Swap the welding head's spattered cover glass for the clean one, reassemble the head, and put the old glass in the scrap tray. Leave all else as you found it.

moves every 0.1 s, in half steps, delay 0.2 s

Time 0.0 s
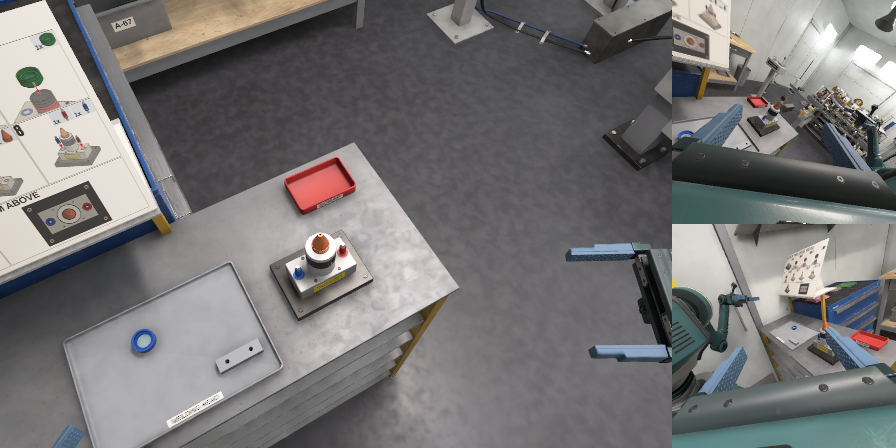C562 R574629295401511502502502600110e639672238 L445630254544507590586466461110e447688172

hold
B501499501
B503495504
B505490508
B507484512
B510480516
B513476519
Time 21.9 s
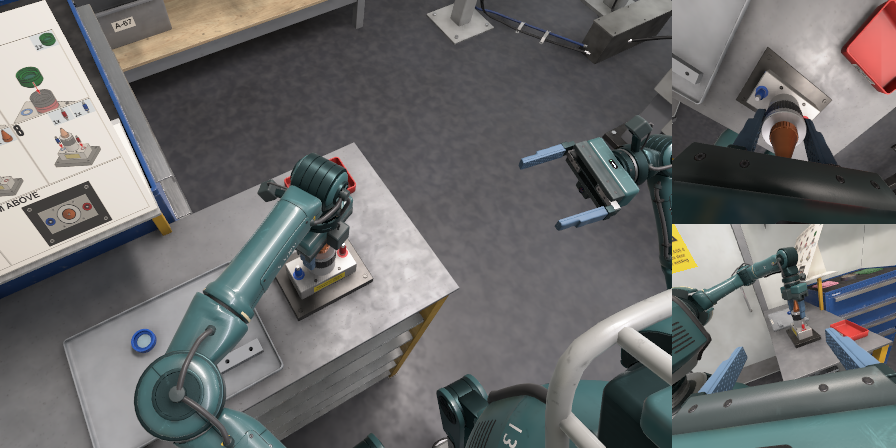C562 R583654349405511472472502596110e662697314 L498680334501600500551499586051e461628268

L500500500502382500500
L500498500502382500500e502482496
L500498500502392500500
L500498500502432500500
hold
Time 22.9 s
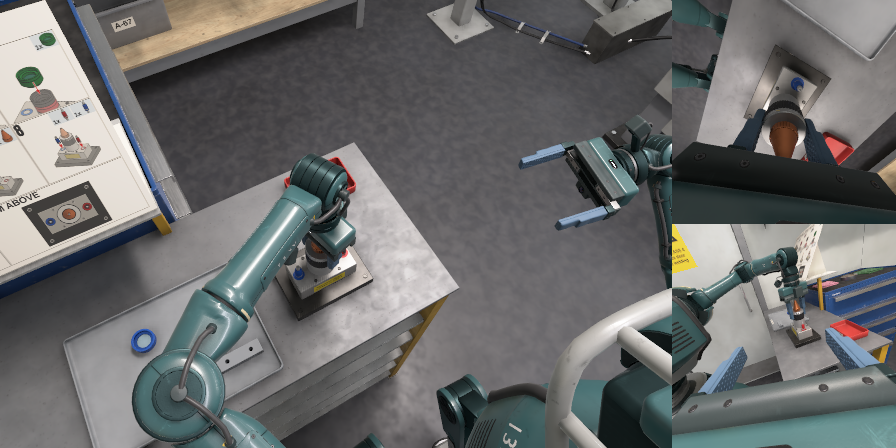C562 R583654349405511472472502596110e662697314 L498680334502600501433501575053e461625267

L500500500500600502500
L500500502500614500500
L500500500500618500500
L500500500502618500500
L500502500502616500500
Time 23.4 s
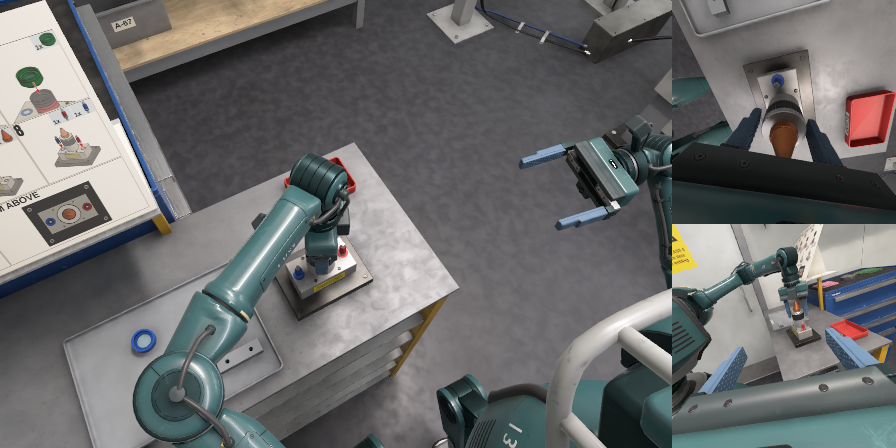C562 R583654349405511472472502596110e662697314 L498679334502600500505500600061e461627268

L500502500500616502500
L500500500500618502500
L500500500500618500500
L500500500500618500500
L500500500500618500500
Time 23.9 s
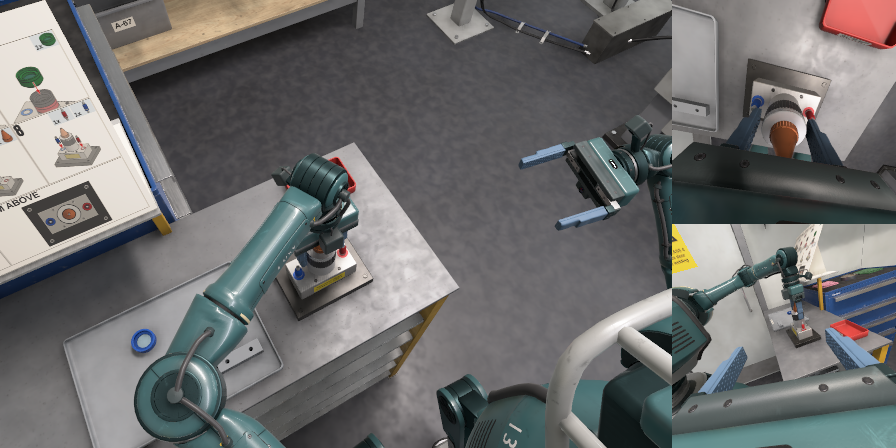C562 R583654349405511472472502596110e662697314 L498679334501600501592498539061e460630268

L500500500500618500500e500502500
L500500500500616500500
L500500500500616500500
L500500500500618500500
L500500500502618500500
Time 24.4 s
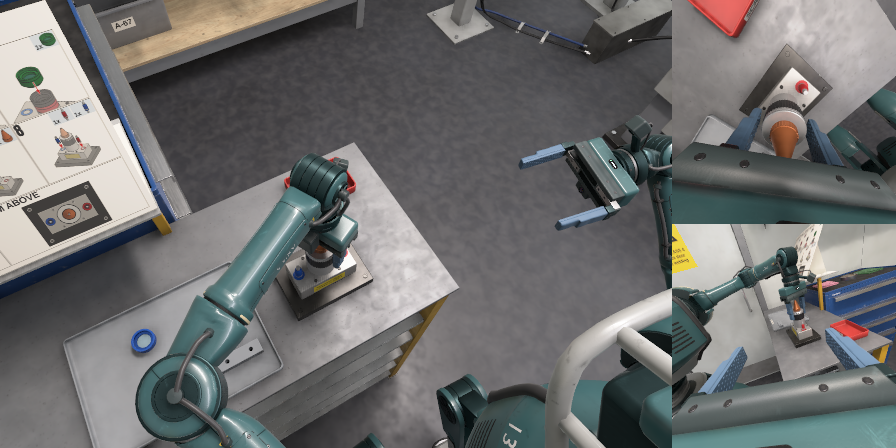C562 R583654349405511472472502596110e662697314 L498679334502600501576499434061e460632268

L500500500502618500500
L500500500500618502500
L500500500500618502500
L502500500500616500500
L500500500500616500500
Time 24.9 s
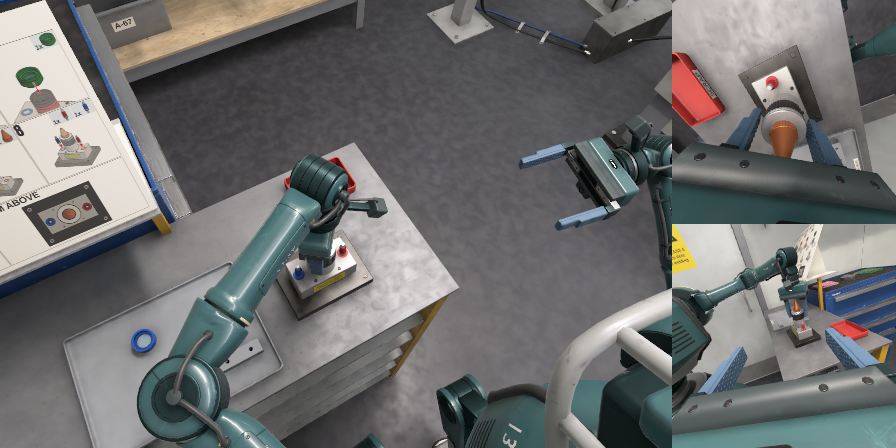C562 R583654349405511472472502596110e662697314 L498679334501600501474501404061e460634268

L500500500500610500500
L500500500500568500500
L500502500500524500500
hold
L500500500
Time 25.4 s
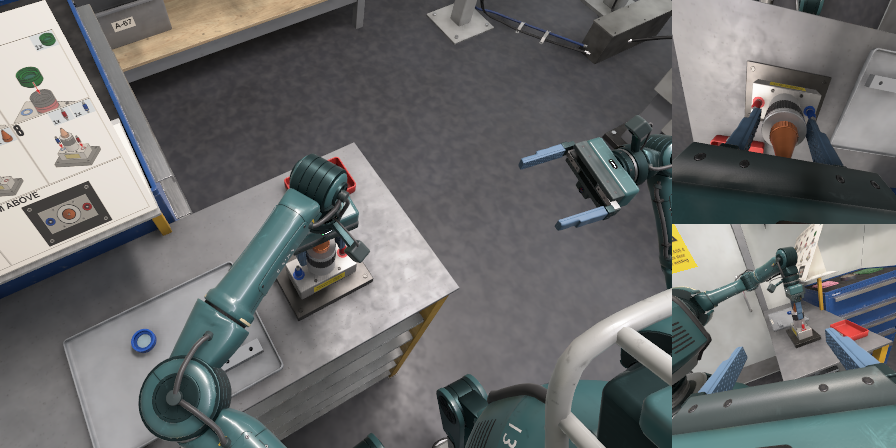C562 R583654349405511472472502596110e662697314 L498679334502600501410502457061e460636269

L500500500500496502460
L500500500500486502460
L500500500500468500460
L500500500500432498460e500488498
L500498500500400498490
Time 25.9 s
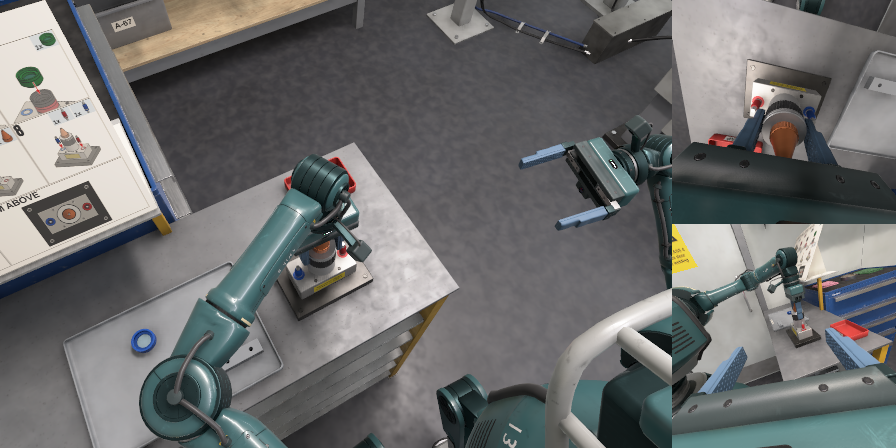C562 R583654349405511472472502596110e662697314 L498680334501600501413501450051e460636269

L500498500500386498490
L500498500500382498490
L500498500500382498500
L500498500500382498500
L500498500500382500500
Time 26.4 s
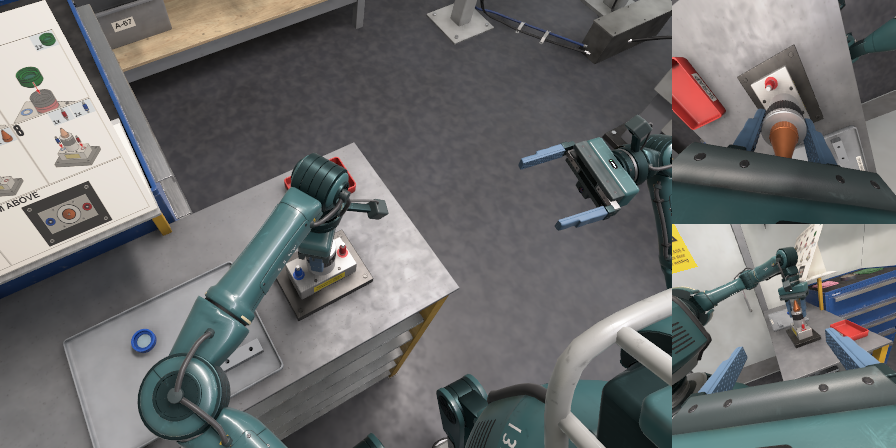C562 R583654349405511472472502596110e662697314 L498680334501600501492501400051e460634269

L500498500500382500500
L500498500500382500500
L500498500500382500500e500486496
L500498500500382500500
L500498500500382500500
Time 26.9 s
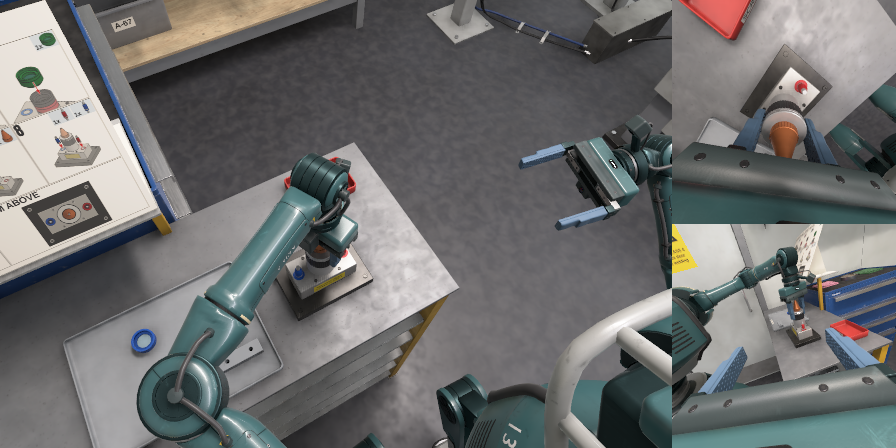C562 R583654349405511472472502596110e662697314 L498679334501600501586499449051e460633268

L500498500500382500500
L500498500500382500500
L500498500500382500500
L500498500500382500500
L500498500500384500500e500484494
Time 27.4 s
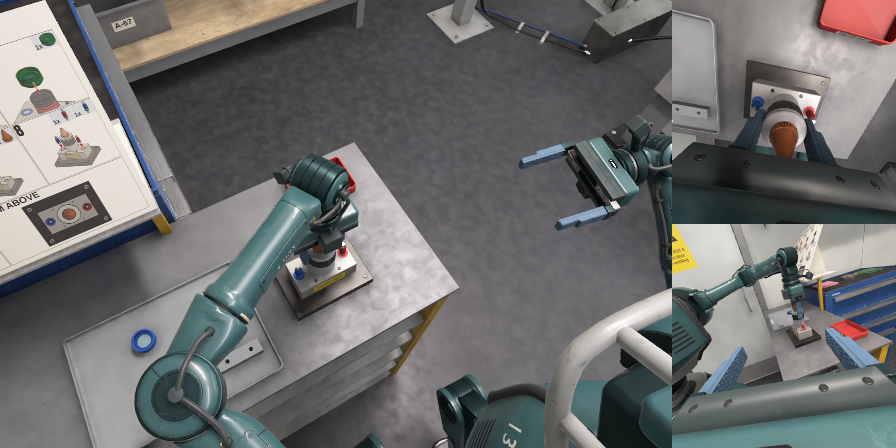C562 R583654349405511472472502596110e662697314 L498679334501600501576499565051e461630268

L500498500500384500500
L500496500500382500500
L500494500500382500500
L500490500500382500500
L500490500500390500500
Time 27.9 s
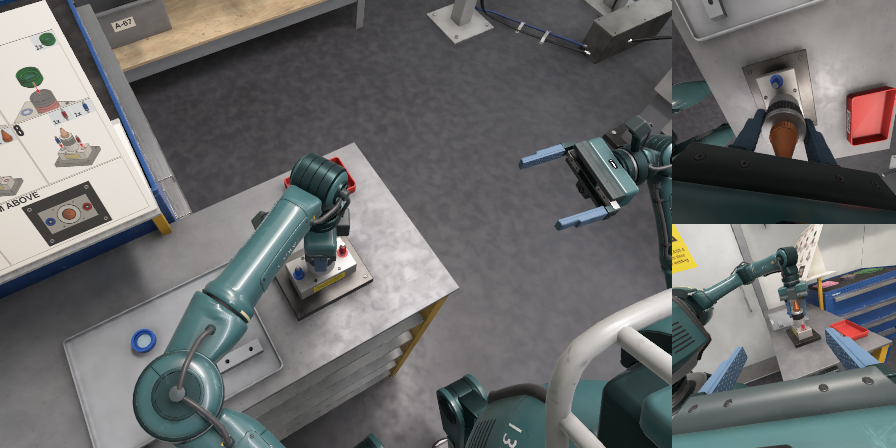C562 R583654349405511472472502596110e662697314 L498679334501600501487500599051e461627268

L500496500500432500500
L500496500
hold
L500496500502500500500
hold
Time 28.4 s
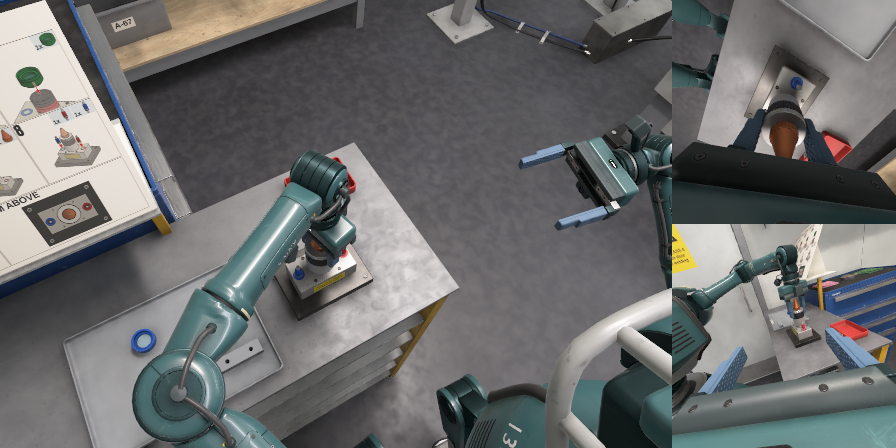C562 R583654349405511472472502596110e662697314 L498678334501600500430500572051e462624267

hold
R500500500500500500460 L500492500
R500500500500500500460 L500484500
R500500500500500500460 L500474500
R500500500500500500460 L500462500e506478498
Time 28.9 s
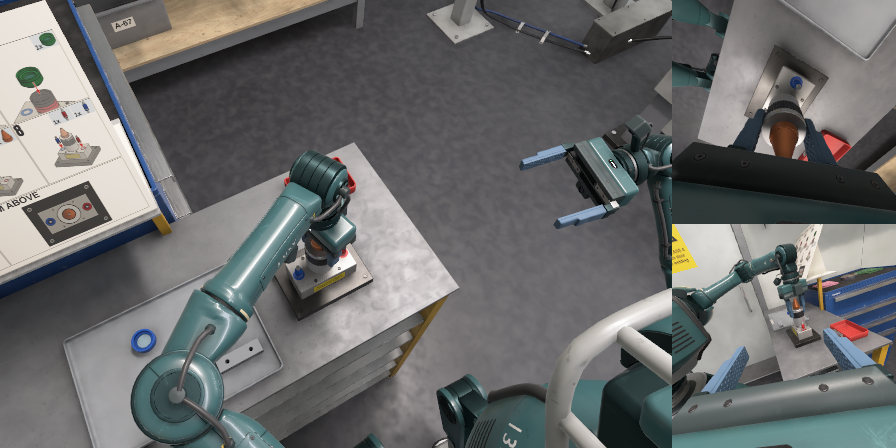C562 R583654349405511472472502596100e662697314 L498677334501600501430500572051e461624267

R500500500500500500467 L500452500e508472496
R498500498 L500444500500502500500
R488500496500504496500 L496438500500508500500
R472498493500508492500 L490436496500514500500
R448498485500512486500 L474446489500518500500
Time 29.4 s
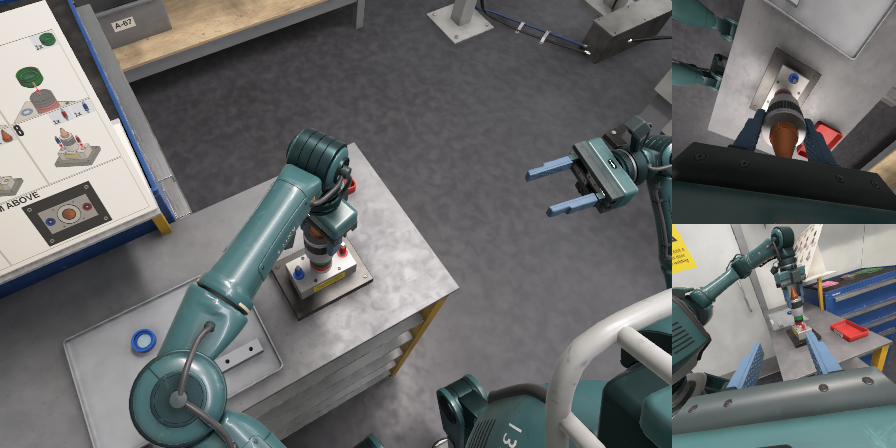C562 R582654349405511472472503596055e662697314 L498665334501600501431500573051e463619266

R424496480500518480500 L454462481500520500500
R403496474499524476500 L427482474500522500500
R395496472499526474500 L411500466498524500500
R399496472499526476500e466442581 L411514466498522500500
R405494476499526478500e424464584 L417520468500520500500
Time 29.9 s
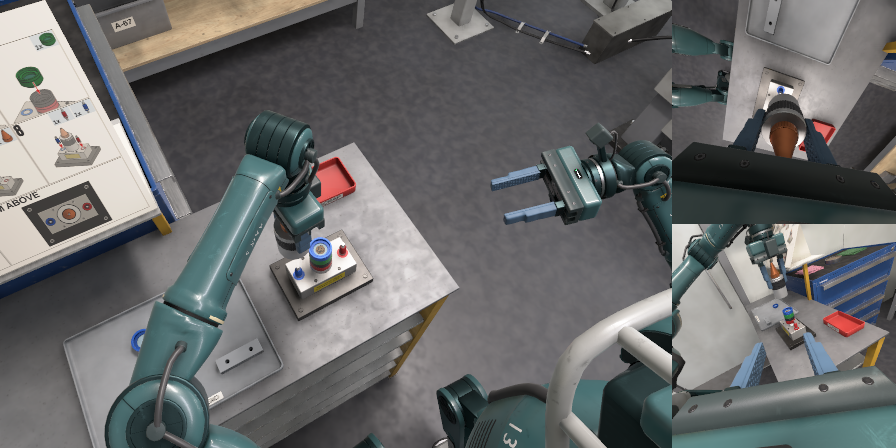C562 R563654343405528487489507599054e665689321 L485655330501600501446500584051e460615261

R403492476499526478500e386470589 L419530468500522500500
R397494472499528476500e354466585 L419546468500522500500
R393496468499532476500e330458572 L427566472500522500500
R395494466499532476500e321448550 L439578477500520502500
R399496466501530478500e329444526 L456584481500516502500
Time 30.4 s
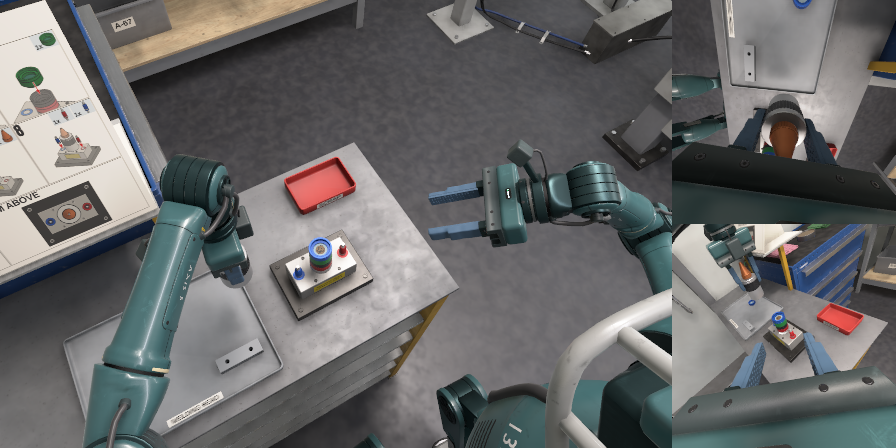C562 R535653337413549510515507599054e641677344 L462664321502600501465500594051e451622248

R403502472502528480500e348446504 L472584487500512500500
R414514484502524484500 L486580492
R426528496500516488500 L496570496
R440538505500508494500 L500554498
R454542513500504498500 L500538500
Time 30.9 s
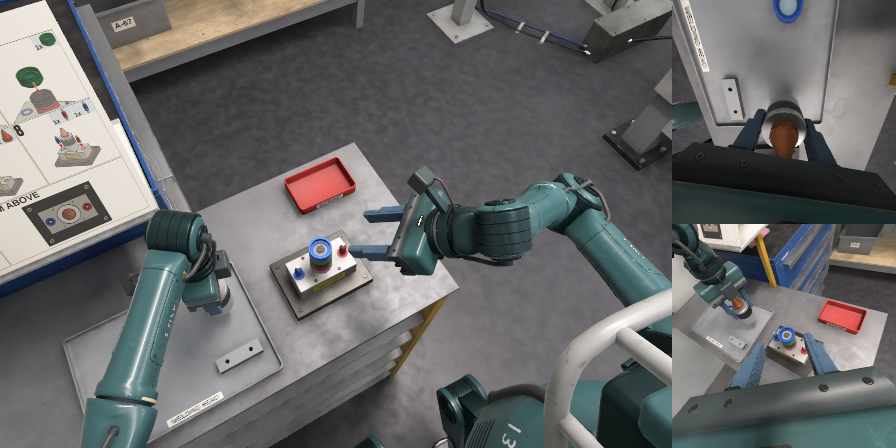C562 R509655331429563531540501591054e599664349 L453687318502600501476500597051e446633242

R468536513 L502522500
R478524509 L502510500
R488512504 L502506500500502500500
hold
R500502502
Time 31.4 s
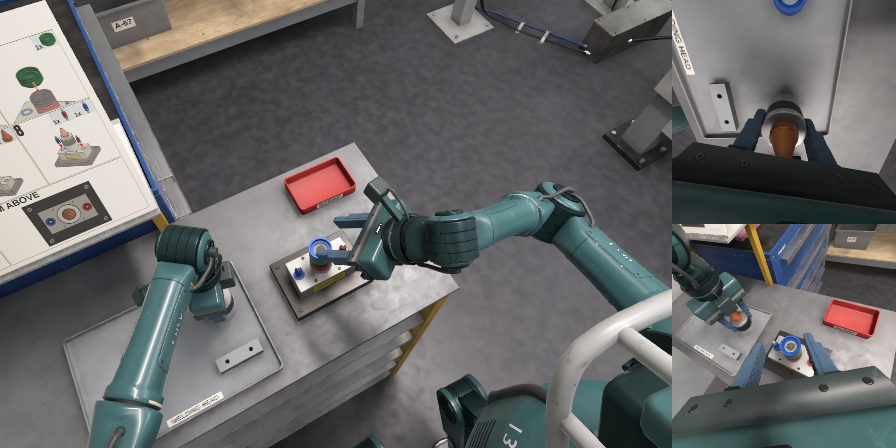C562 R499664334431565533543500590054e593667347 L453694318501600501476499597051e446637242

hold
hold
L500500500500500500500
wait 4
L500498500
hold
hold
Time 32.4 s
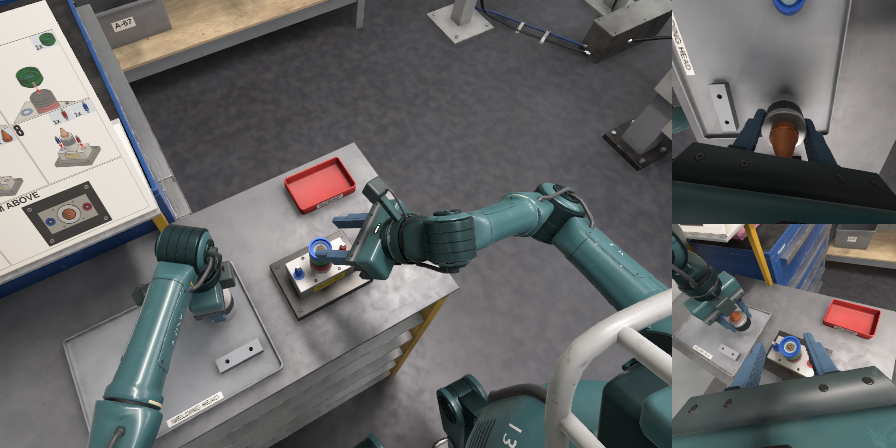C562 R499664334431565533543500590054e593667347 L453694318501600501476499597051e446637242

hold
R498506500 L500500500500500500515
R494512502
R490524506 L500494500
R488532510 L500486500
R486538512 L500466502500502502500
R484542512 L498444502504508506500
R488536508 L492430500508518516500
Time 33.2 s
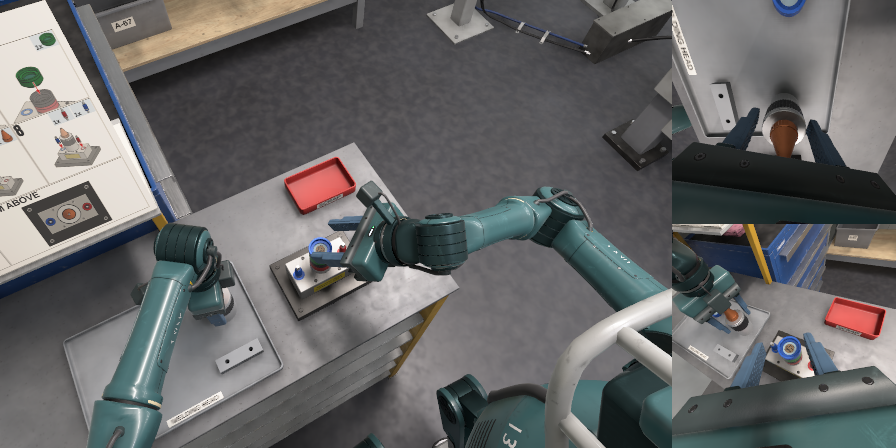C562 R498669335431565533543500590054e593669346 L453693318501600501476499597066e446636242

R492528504 L482426494515530526500
R494518502 L466438485517544538500
R496508502 L447458473519554548500
R498504500 L429484458517558556500
L419504446513558562500
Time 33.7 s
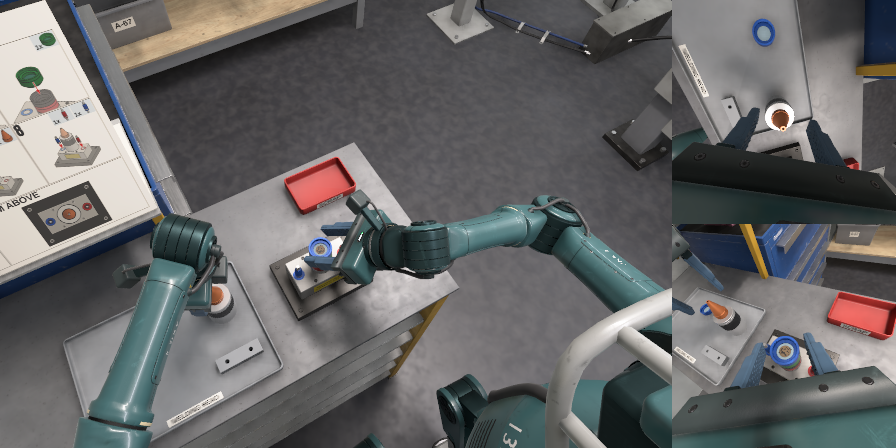C562 R495678337431565533543500590054e595673345 L448676316483598513500486599066e445630235

L419516446509552562500
L427524452505542556500
L443534465501530544500
L460546479501520530500
L474554493500512516500
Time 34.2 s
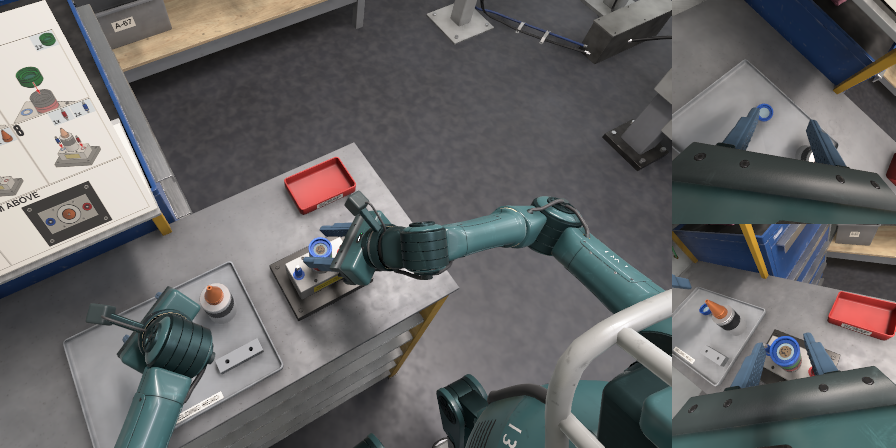C562 R494678337431565533543500590054e595674345 L427677303448574542555491583066e444638206

L486552500500504506500
L492538502
L496524502
L500512502
hold
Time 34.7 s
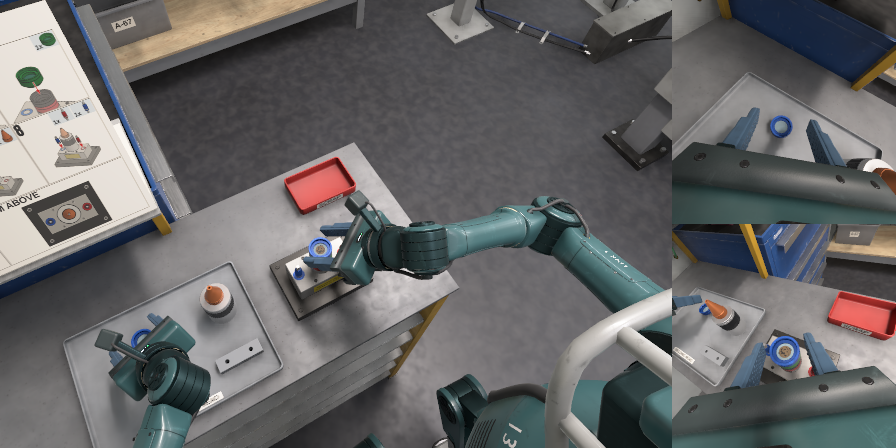C562 R494678337431565533543500590054e595674345 L420689301442566548564500577066e445642201

L500500500
hold
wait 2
R500500500500500500482 L498506502500500500488e500494504
L496516504e500492510
L494528508e496498514
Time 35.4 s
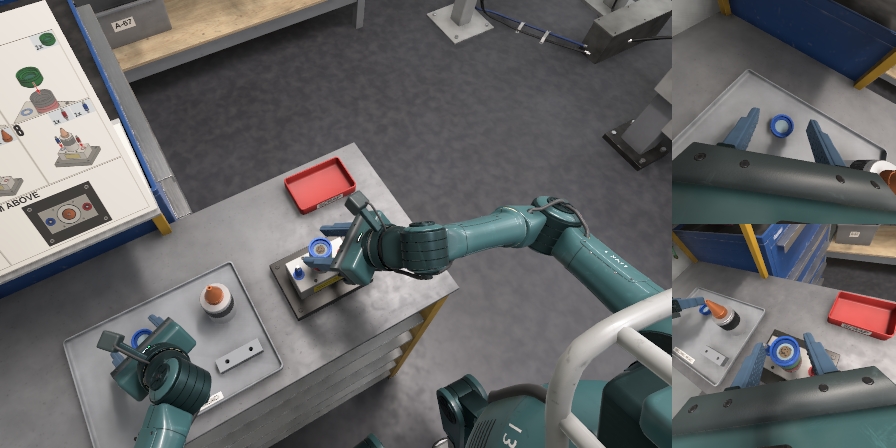C562 R494678337431565533543500590054e595674345 L420691301442566548563500577066e445643201

L492536510e494510518
L492536510e496508518
R500500500500500500496 L494532506
L496522504
L496512502
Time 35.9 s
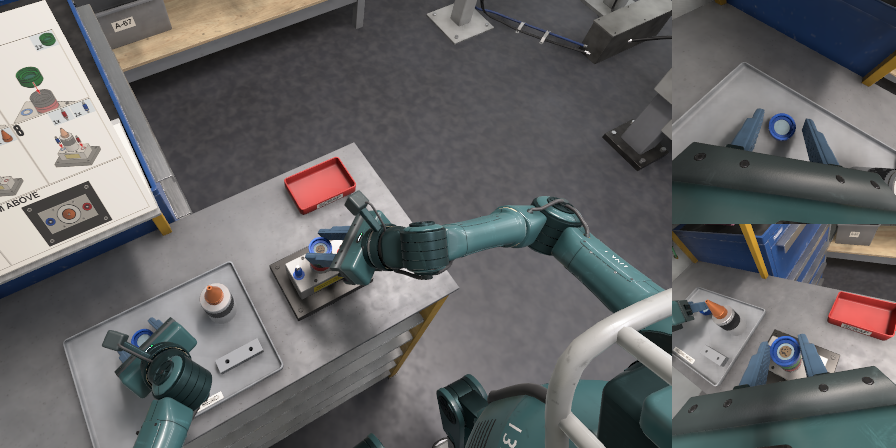C562 R494678337431565533543500590039e595674345 L419698304442566548563500577054e444643205

R500500500
hold
L502500500
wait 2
L500500500500500500482
L500502500
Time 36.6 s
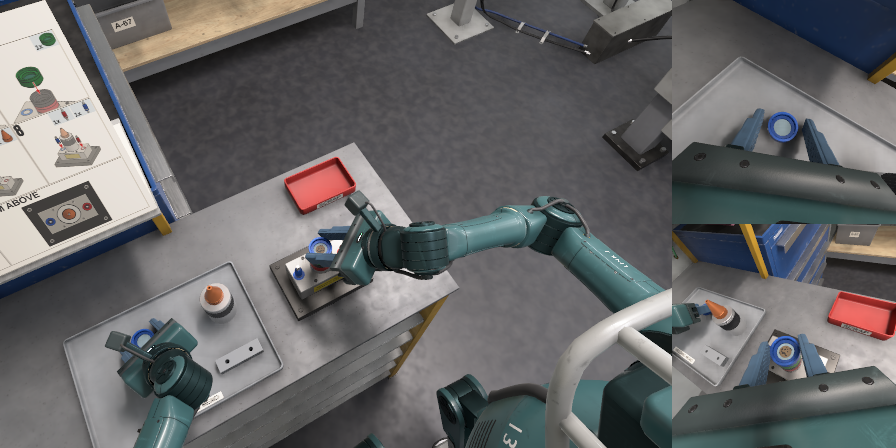C562 R494678337431565533543500590039e595674344 L418701304442566548563500577054e444643206

hold
hold
hold
R500496500 L502500500500500500495
R500492500
R500480500 L500494500
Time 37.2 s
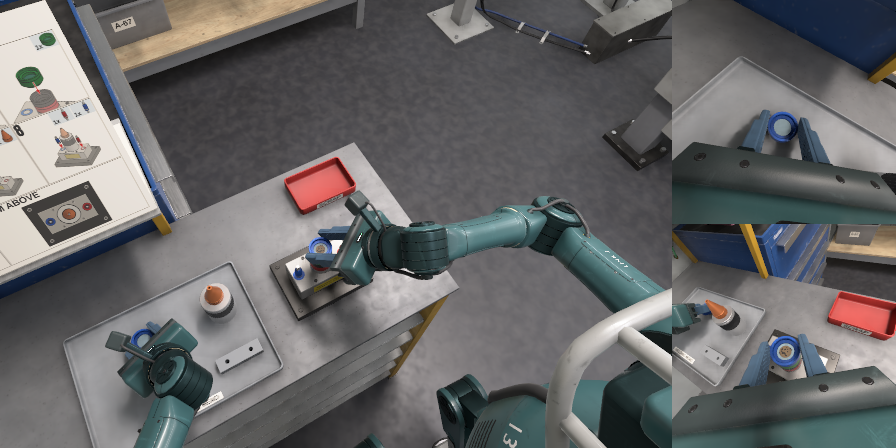C562 R494678337431565533543500590039e595674344 L418701304442566548563500577039e444643206

R504470504 L500484500
R516466514 L504466502500502500500
R533468525 L512448506498506500500
R553480543 L522428509498510500500
R567496556 L534414511498516498500
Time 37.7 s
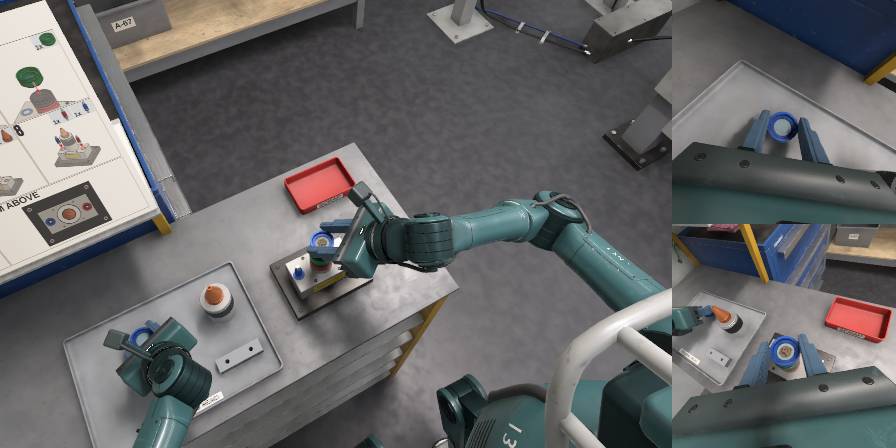C562 R496672339431565533543500590039e595671346 L419698305442566548564500577039e444643205

R576510564 L546410515498520498500
R574520564 L558412519498524498500
R561534559 L573430522498526498500e500478504
R545550553 L585452526500526498500e498478514
R529562545 L597476528500524498500e497482526
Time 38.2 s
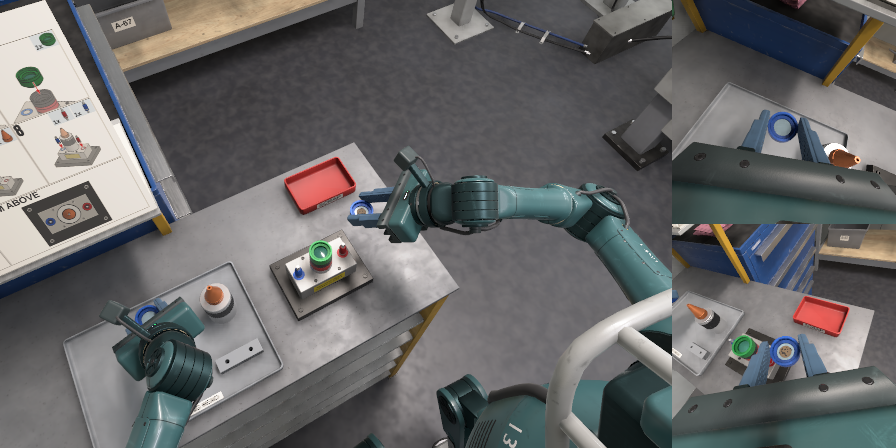C562 R514672353431565532543500590039e616672349 L430675308451567556576501565039e444639202

R521570540 L609492531500524498500e495484538
R515570534 L613500533500526500500e495484548
R513560528 L615502531502526500500e497482554
R509542522 L617504529502526500500
R504526512 L615504531502526500500
